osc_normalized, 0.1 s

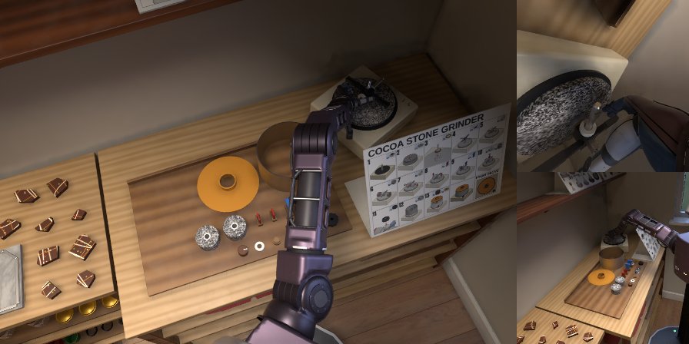R 175 -824 149, -48 -83 -29, 82 -31 -48, 81, tips 13 -10 103, 20 89 104, 5 90 106, -8 34 55, -18 32 50. Base. Camera 22 -8 1156, 27 -39 -88, -89 -46 -7

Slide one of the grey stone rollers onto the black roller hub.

[0.052, 0.069, 0.022, 0.050, -0.034, 0.028, -1.00, 0.000, 0.013, 0.005, 0.004, -0.009, 0.006, -0.002, -0.012, 0.001, 0.000, 0.000, 0.000, 0.000, 0.000, 0.000, 0.000, 0.000, 0.000]
